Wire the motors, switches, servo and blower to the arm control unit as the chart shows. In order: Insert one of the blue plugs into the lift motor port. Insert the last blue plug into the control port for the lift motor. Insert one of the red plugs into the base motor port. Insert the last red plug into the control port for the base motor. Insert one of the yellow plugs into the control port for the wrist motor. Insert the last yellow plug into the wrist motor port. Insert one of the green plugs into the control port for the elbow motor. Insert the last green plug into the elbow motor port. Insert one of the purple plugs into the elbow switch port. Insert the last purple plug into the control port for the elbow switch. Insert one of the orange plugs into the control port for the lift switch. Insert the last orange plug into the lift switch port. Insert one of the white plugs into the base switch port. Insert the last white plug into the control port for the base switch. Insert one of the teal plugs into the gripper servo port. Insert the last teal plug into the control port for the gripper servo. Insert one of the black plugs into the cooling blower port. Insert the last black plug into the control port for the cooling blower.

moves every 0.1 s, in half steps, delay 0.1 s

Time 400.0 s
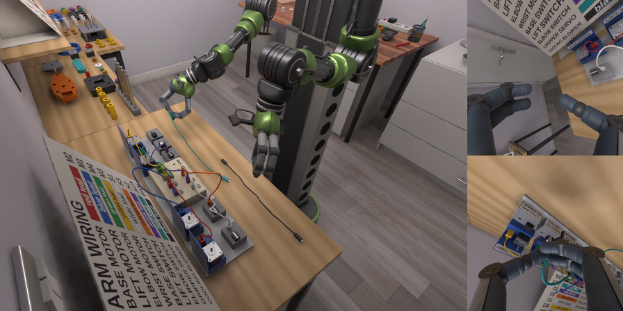C544 R442649448461574445592527472000t500494629i512501628m488513632e527580538 L517609347486561422490577563037t500527629i512474631m488473630e587584436

R449530449472510498500t500511493
R467536466482508497500t500512494i500493495m500480485
R484538482489504499500t500511494
R494534494
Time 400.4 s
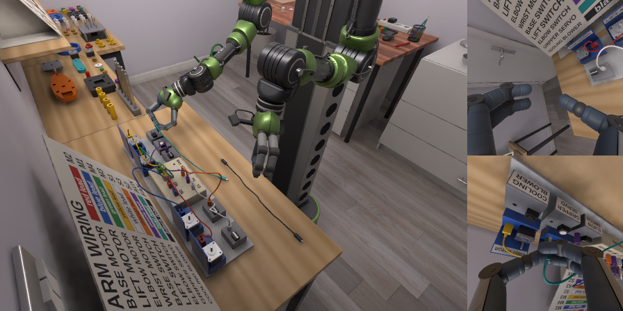C544 R434654440459567438591522464000t500495628i512500628m488513632e521583529 L517609347486561422490577563037t500527629i512474631m488473630e587584436

R500526500t500508497i500496497m500481486
R501516502t500504500i500499499m500484489
Rt500503500i500500499m500486491
Ri500500499
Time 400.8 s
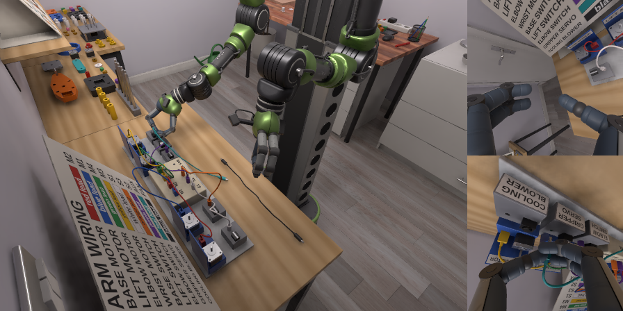C544 R434658440459566437590522463000t500494629i512500628m488513632e520584528 L517609347486561422490577563037t500527629i512474631m488473630e587584436

Ri500499499
hold
hold
hold
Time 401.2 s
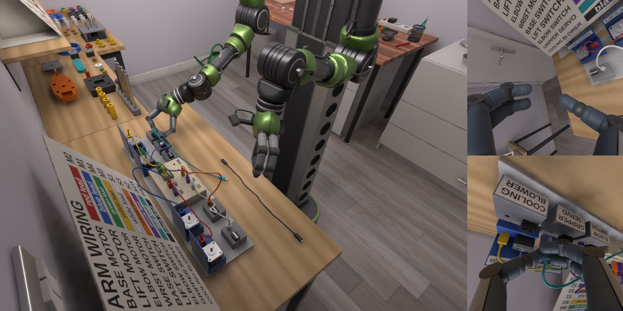C544 R434659440459566437590522463000t500494630i512501628m488513632e520584527 L517609347486561422490577563037t500527629i512474631m488473630e587584436

R502502499
R504504499502500501500
R504506499
R504508499
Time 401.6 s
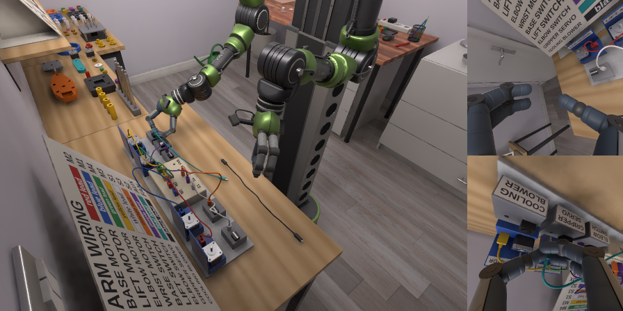C544 R434659440458566438590522464000t500494630i512501628m488513632e520584527 L517609347486561422490577563037t500527629i512474631m488473630e587584436

hold
R502506499
hold
R501504502
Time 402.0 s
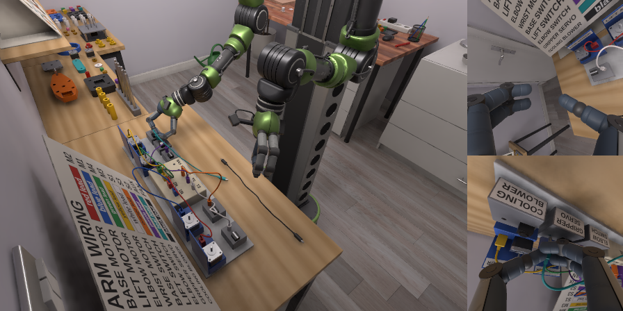C544 R434660440458566438590523464000t500494630i512501628m488513632e519584527 L517609347486561422490577563037t500527629i512474631m488473630e587584436

R501504502
R501506502
R502506501
R502506501
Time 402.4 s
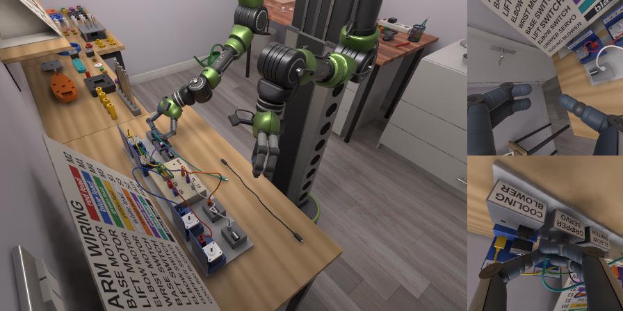C544 R434661439458566438590523464000t500493630i512501629m488512631e519584526 L517609347486561422490577563037t500527629i512474631m488473630e587584436

R502506501t500507496i500497498m500486490
R501506502t500509494i500496497m500485489
Rt500511493i500494496m500484488
Rt500513492i500494496m500483488
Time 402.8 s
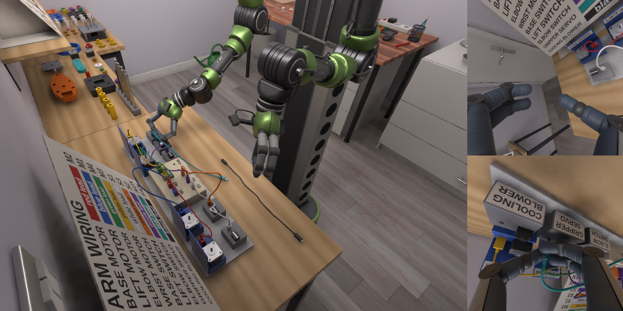C544 R434662439458566437590523464000t500493630i512501628m488512631e519584526 L517609347486561422490577563037t500527629i512474631m488473630e587584436

Rt500514491i500493495m500481487
Rt500515490i500493495
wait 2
R502506506495500506500
R504508505494500506500
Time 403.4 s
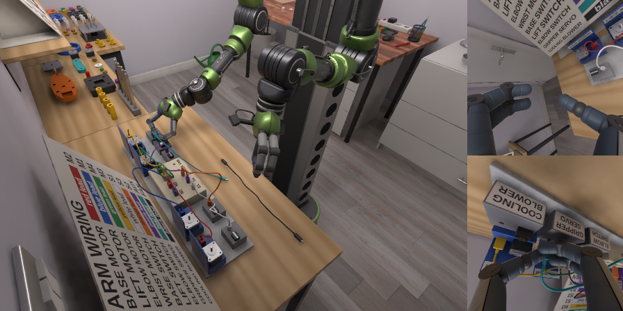C544 R434662439458565437590523463000t500493630i512499628m488512631e519584526 L517609347486561422490577563037t500527629i512474631m488473630e587584436

R504510505500498500500
R502512506510500493500
R500514506521500485500
R502516506524500482500
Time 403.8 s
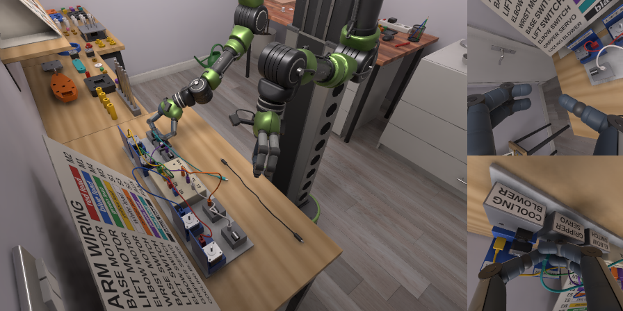C544 R434662440459568439591522464000t500493630i512499628m488512631e519584526 L517609348486561422490577563037t500527629i512474631m488473630e587584436

R501516504520498483500
R503518503515498487500
hold
hold
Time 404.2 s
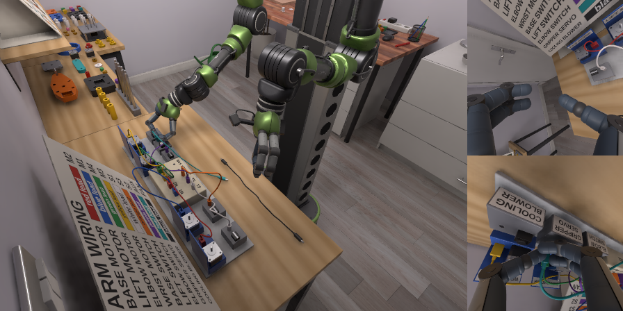C544 R434663440466576445593518467000t500493630i512499628m488512630e518585524 L517609347486561422490577563037t500527629i512474631m488473630e587584436

hold
hold
hold
hold
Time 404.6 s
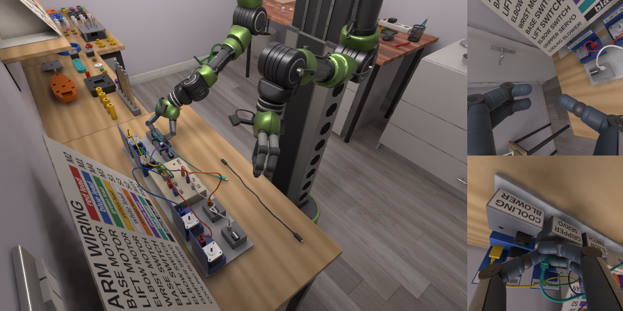C544 R434664440466577445593518467000t500493630i512499628m488512630e518585524 L517609348486561422490577563037t500527629i512474631m488473630e587584436

R503504503
R503500503500500500500
R503498503
R506498505t500511493i500495496m500485491
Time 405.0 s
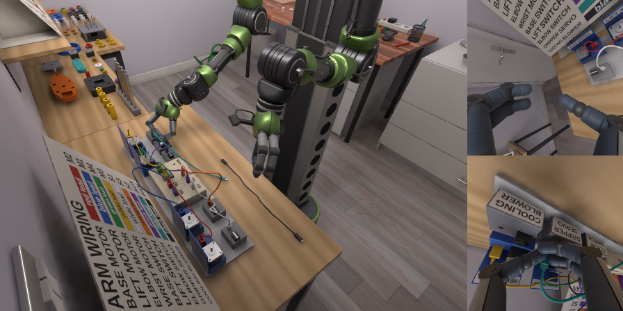C544 R435663440466577445593518467000t500493630i512499628m488512630e518585525 L517609347486561422490577563037t500527629i512474631m488473630e587584436

Rt500504498i500498499m500495498
Rt500499500i500501500m500501500
Rt500498500i500502500m500502500
Rt500496500i500504500m500503500
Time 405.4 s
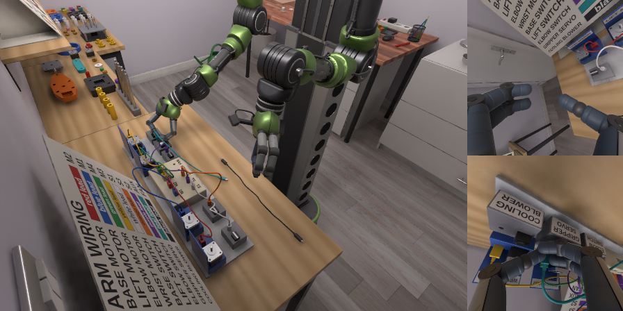C544 R435663440466577446593518467000t500492630i512500628m488513631e518584525 L517609347486561422490577563037t500527629i512474631m488473630e587584436

R500498500t500495500i500505500m500505500
Rt500491500i500512501m500507500
Ri500513502m500504500
Rm500499500
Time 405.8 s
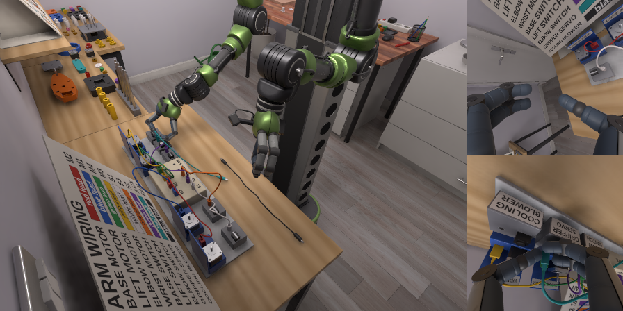C544 R435663440466577446593518467015t500483630i512512629m488519631e518584525 L517609347486561422490577563037t500527629i512474631m488473630e587584436

hold
Ri500503501
R500492500509500501500
R498486499515498502500
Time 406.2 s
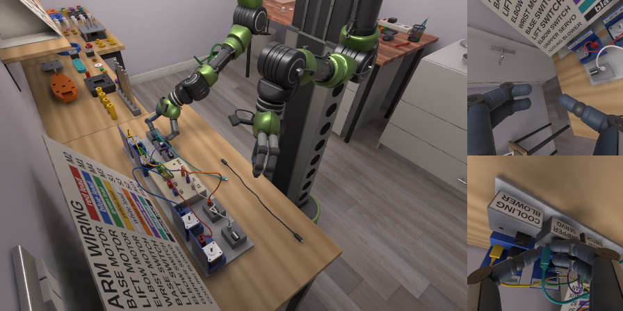C544 R435663440466577446593518467016t500482630i512515630m488516631e518585525 L517609347486561422490577563037t500527629i512474631m488473630e587584436

R496480495521496502500
R496482495521498502500
R497486497515498502500
hold
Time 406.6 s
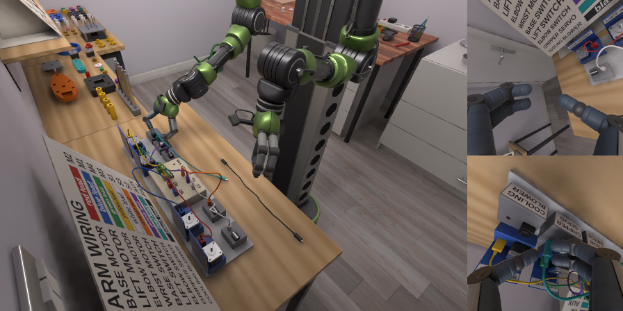C544 R434660440466583456593523471016t500482630i512516631m488516631e516585524 L517609347486561422490577563037t500527629i512474631m488473630e587584436

hold
Rt500505500i500496500m500496500
Rt500506500i500495500m500495500
Ri500495500m500495500
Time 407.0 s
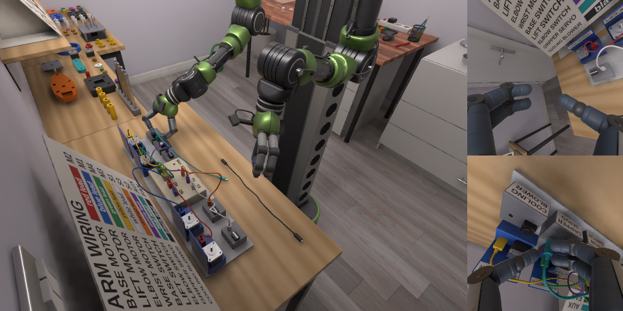C544 R434660440466583456593523472011t500486630i512513631m488513631e516585524 L517609347486561422490577563037t500527629i512474631m488473630e587584436

Rt500506500i500495500m500495500
Rt500506500i500495500m500495500
Rt500506500i500495500m500494500
Rt500500499i500495500m500499499
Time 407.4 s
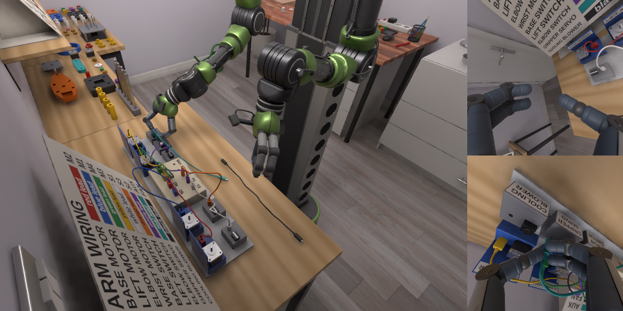C544 R434660440466583456593523472000t500492631i512507631m488510633e516585524 L517609347486561422490577563037t500527629i512474631m488473630e587584436

Ri500495500
Ri500495500
R501504502t500501500i500500499m500498499
R501506502t500507496i500497497m500493497
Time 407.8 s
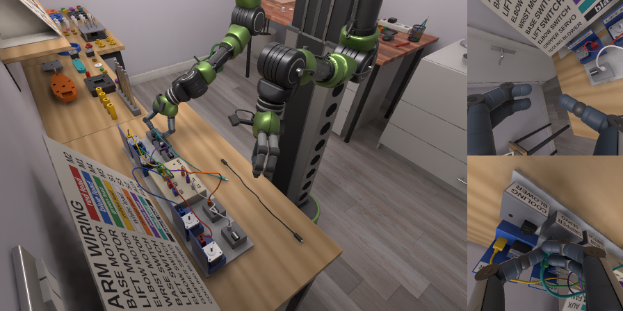C544 R434660440466583456593523472000t500490629i512503631m488510631e516585524 L517609347486561422490577563037t500527629i512474631m488473630e587584436

R502508501t500512492i500493494m500489494
R502510501t500509494i500495497m500492495
R502514501t500505498i500499500m500494497
R501516504t500501500i500502501m500496498
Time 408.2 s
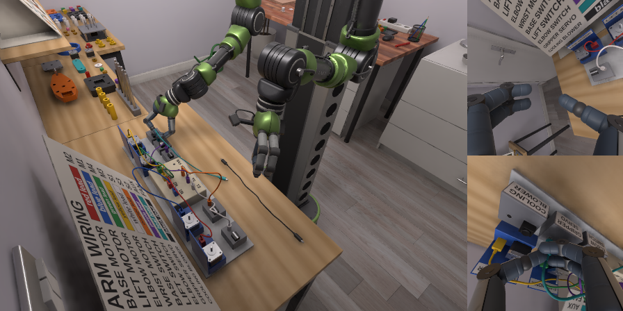C544 R434661439466583456593523472000t500494627i512501628m488509630e516585523 L517609347486561422490577563037t500527629i512474631m488473630e587584436

R501518504m500496499
R501518504
R501518504
hold
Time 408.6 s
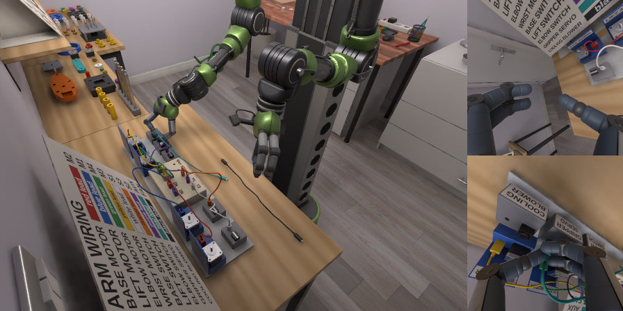C544 R434662439466583456593523472000t500493627i512503629m488509630e516585523 L517609348486561422490577563037t500527629i512474631m488473630e587584436

hold
R501504502
R502500501t500502500m500497499
R502498499t500499501i500503501m500499499
Rt500493502i500510502m500504500
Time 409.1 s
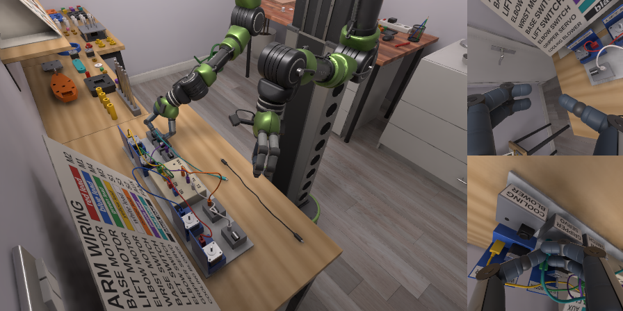C544 R434662439466583456593523471000t500493628i512503629m488509631e516585523 L517609347486561422490577563037t500527629i512474631m488473630e587584436

Rt500490502i500513502m500507500
Rt500490501i500511501m500508500
Ri500509500
Ri500505500m500503500
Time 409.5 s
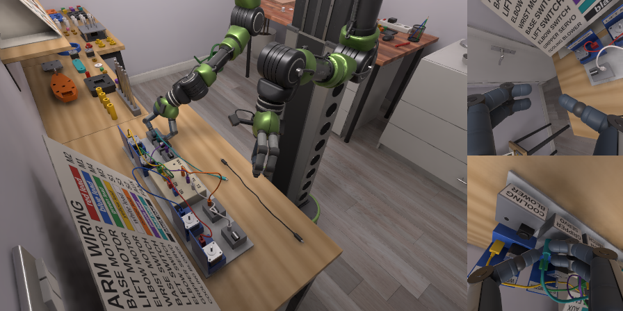C544 R434662439466583456593523472016t500482629i512516631m488516630e516585523 L517609347486561422490577563037t500527629i512474631m488473630e587584436

Ri500502500m500501500
R502498501
R503492503i500499500
R504482507t500501500
R508464512
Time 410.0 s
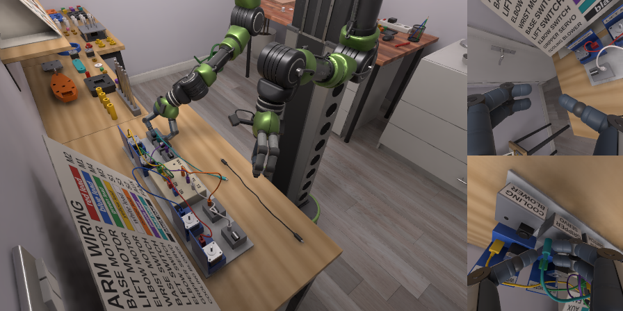C544 R435661439466583456593523472019t500481629i512517630m488517630e516585524 L517609347486561422490577563037t500527629i512474631m488473630e587584436

R513446515498502499500
R521438513494506494500
R529436506488512487500
R541450496480520475500
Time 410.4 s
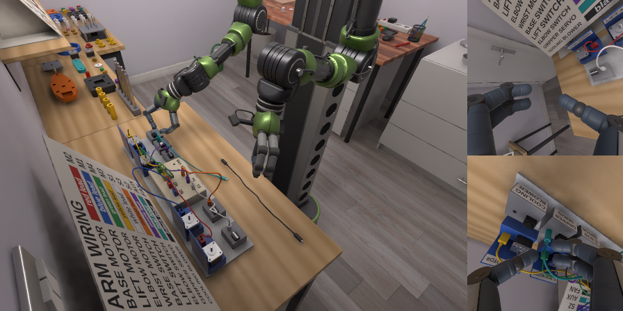C544 R438651441467583455593519468018t500482629i512517630m488517630e520584529 L517609347486561422490577563037t500527629i512474631m488473630e587584436

R549466483474526464500
R558484470471532454500
R563494460470536449500
R569498454473538446500
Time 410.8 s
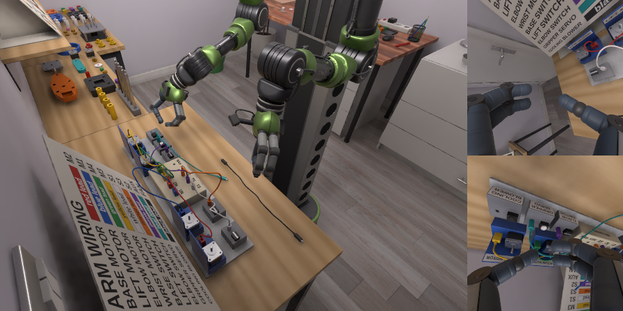C544 R447647436478581445586489450017t500482629i512517630m488517630e519584530 L517609347486561422490577563037t500527629i512474631m488473630e587584436

R573500452476538441500
R577500449481536439500
R578500449485536436500
R580502446490534434500
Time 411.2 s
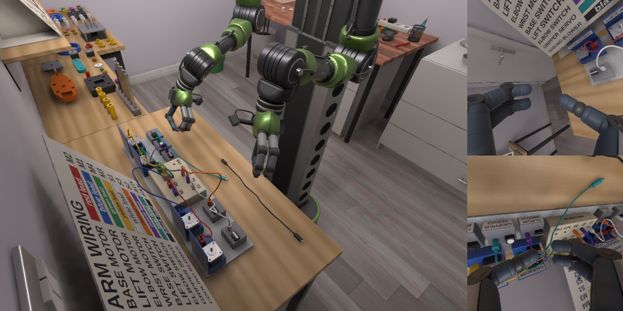C544 R459647428491578438566458437017t500482629i512517630m488517630e516585526 L517609347486561422490577563037t500527629i512474631m488473630e587584436

R580502446494532433500
R576506447502530432500
R573510451509530433500
R565518453517528434500
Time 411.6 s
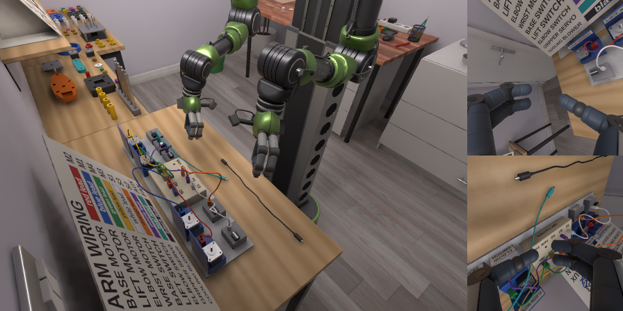C544 R473647419509576436530436429017t500482629i512517630m488517630e511586517 L517609347486561422490577563037t500527629i512474631m488473630e587584436

R560524457522526435500
R553530461529522437500
R546534465534520439500
R539536469537516445500
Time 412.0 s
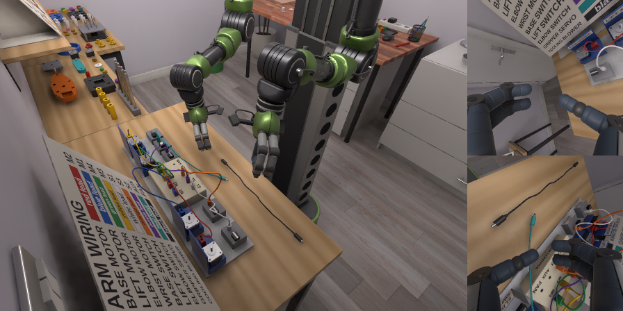C544 R485652411530577443493442419017t500482629i512517630m488517630e503585502 L517609347486561422490577563037t500527629i512474631m488473630e587584436

R532536474537514451500
R526534482532510461500
R517532488525508472500
R511528496516504483500
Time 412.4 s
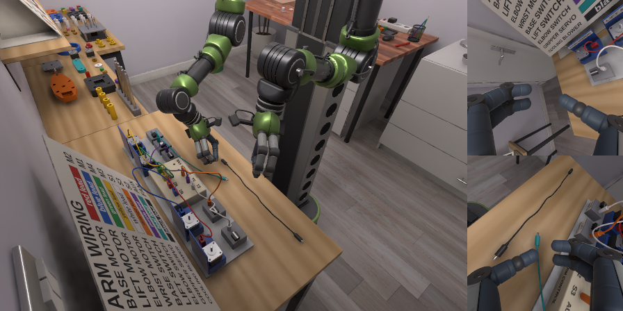C544 R491660406549576457471468410017t500482629i512517630m488517630e495581486 L517609347486561422490577563037t500527629i512474631m488473630e587584437

R506524500
hold
hold
R501500502
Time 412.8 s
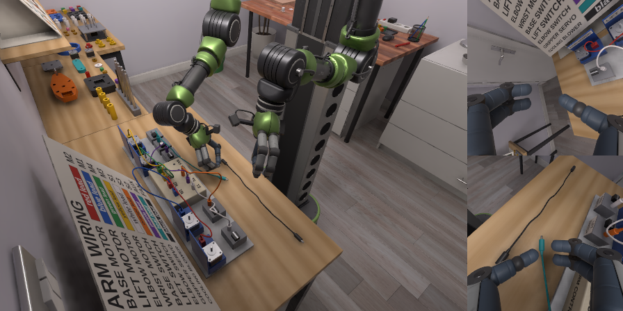C544 R491663406552575459469472409017t500482629i512517630m488517630e493579482 L517609347486561422490577563037t500527629i512474631m488473630e587584437

hold
hold
R504508499
R509520495
R515536489500498500500
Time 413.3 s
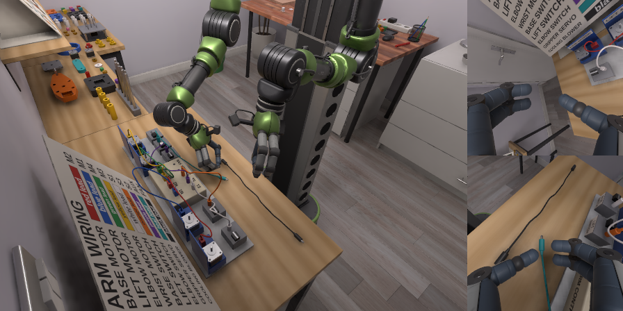C544 R492665405552575459469472409017t500482629i512517630m488517630e493579481 L517609347486561422490577563037t500527629i512474631m488473630e587584437

R519544488
R517544488
R513538494
R508528498
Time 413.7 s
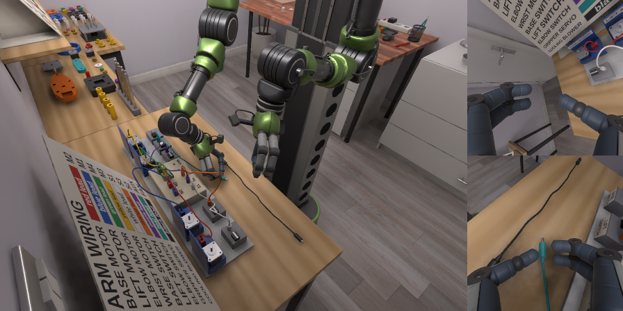C544 R495672403552575460470472409017t500482629i512517630m488517630e490575473 L517609347486561422490577563037t500527629i512474631m488473630e587584437

R502518501501500502500
R501508504
R501504504t500499501
hold
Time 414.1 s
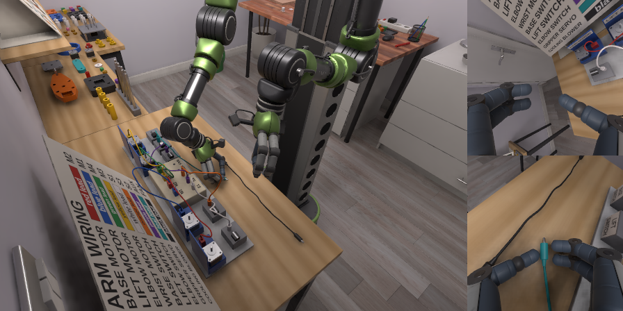C544 R495674403552576460470472409016t500484628i512517630m488517630e489574471 L517609347486561422490577563037t500527629i512474631m488473630e587584437

Rt500497502
hold
Rt500503502i500495500m500495500
hold
Rt500503501m500495500
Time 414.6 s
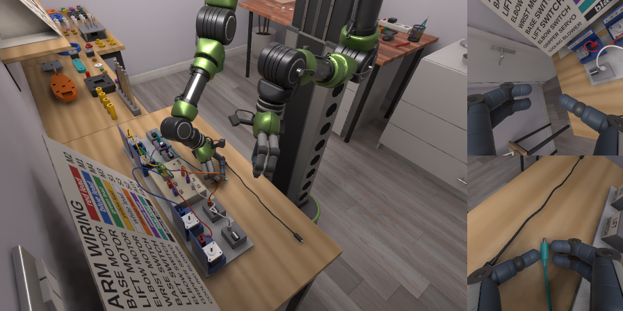C544 R495674403552576460470472409010t500487629i512513630m488514631e489573471 L517609347486561422490577563037t500527629i512474631m488473630e587584437

Rt500504501i500495500m500495500
Rt500504500i500495500m500495500
Rt500504500i500495500
Rt500499500i500495500m500500501
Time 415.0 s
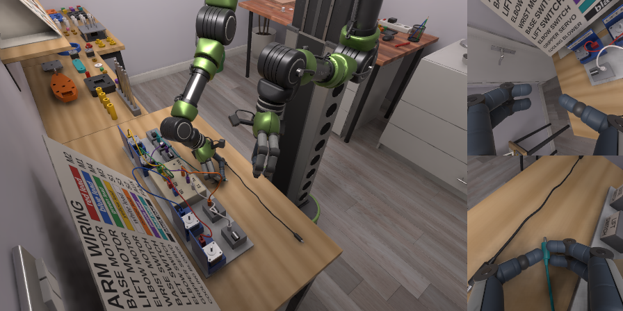C544 R495674402551576460470472409003t500490630i512508630m488512630e489573471 L517609347486561422490577563037t500527629i512474631m488473630e587584437

Rt500501500i500501500m500499500
Rt500507496i500497498m500495498
Rt500513491i500493495m500490495
Rt500516488i500489493m500486493
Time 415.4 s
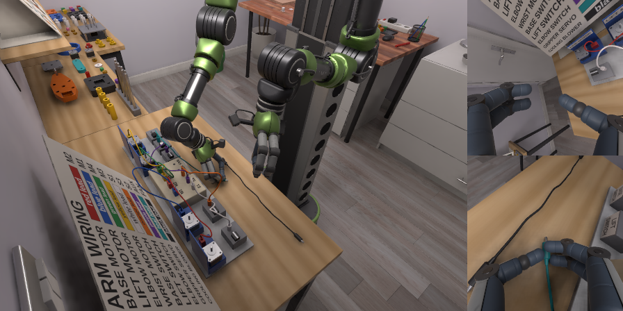C544 R495674402551576460470472409000t500493628i512505629m488513630e489573471 L517609347486561422490577563037t500527629i512474631m488473630e587584437

Rt500512491m500485492
Rt500512492m500484492
hold
Ri500495497m500483491
hold
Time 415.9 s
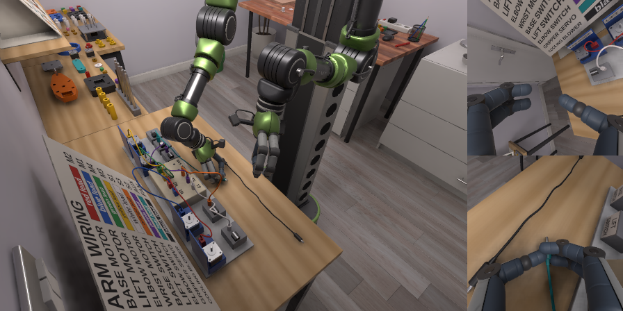C544 R495674403551576460470472409000t500494627i512501627m488513630e489574471 L517609347486561422490577563037t500527629i512474631m488473630e587584437

R501498504
R501492504
R501478504
R501462502t500511493i500496497m500484491
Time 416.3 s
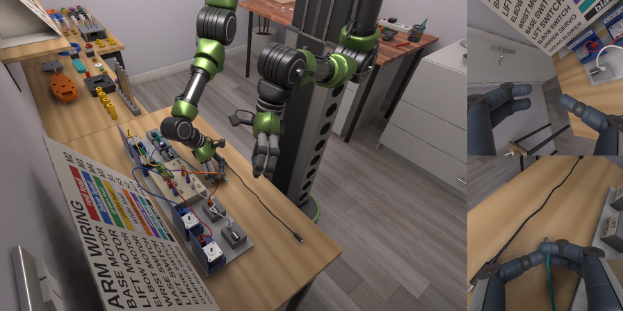C544 R495673403552576460470472409000t500494627i512501627m488513631e490575472 L517609347486561422490577563037t500527629i512474631m488473630e587584437

R501456502t500507496i500498499m500487493
R501462504t500504499i500501501m500489495
R501474504
R501486504
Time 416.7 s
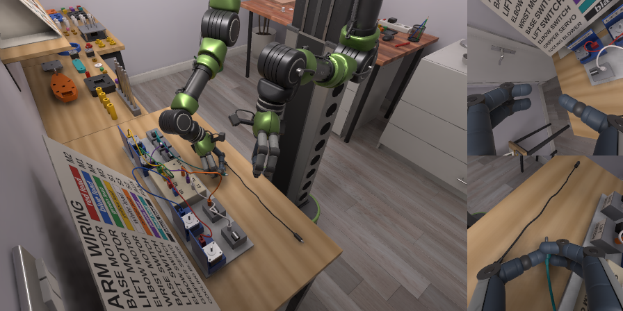C544 R495666403551576460470472409000t500493629i512502628m488512631e493578478 L517609347486561422490577563037t500527629i512474631m488473630e587584437

R501494502
hold
hold
hold
R499500502497498505500
